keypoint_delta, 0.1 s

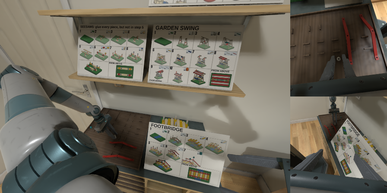R 273 398 123, -53 71 47, 66 0 75, 113. L -232 704 461, 40 91 -9, -20 -1 -98, 25. Base. Head 42 36. Camera 741, 0 59 81, 100 0 0

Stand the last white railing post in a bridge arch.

R500500500 L500500499501500505499500496 B500500500
